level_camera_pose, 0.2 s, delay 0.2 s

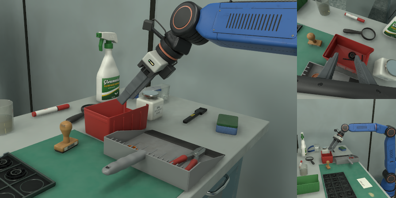R -46 248 790, -57 78 25, 41 1 91, 50. Camera 1228, 2 30 95, 100 -6 0
R489562448443578525541501591050

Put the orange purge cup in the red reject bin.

R496565436437577507513501599050
